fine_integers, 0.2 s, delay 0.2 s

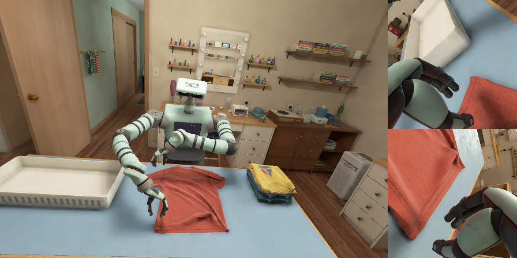R 705 -150 885, 41 -1 -91, 4 100 0, 28, tips 13 19 104, 18 60 106, 4 60 105. L 397 -164 909, -1 1 -100, -19 98 1, 36, tips 13 -15 105, 18 -63 105, 3 -63 105. Base. Camera 1228 -114 1514, -90 13 -41, 9 99 11
70535,-15043,88462,484,27220,-109,2837,1271,1887,10440,1767,5989,10559,372,5979,10517,39690,-16439,90938,2941,-31207,-91,3558,1272,-1503,10450,1769,-6330,10520,333,-6312,10514,0,0,0

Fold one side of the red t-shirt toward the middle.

71581,-14891,85894,-544,27081,134,2829,1285,1867,10457,1797,6044,10499,371,5945,10471,39774,-21768,87493,1503,-31352,14,3574,1279,-1465,10445,1774,-6380,10519,329,-6353,10518,17,3,0
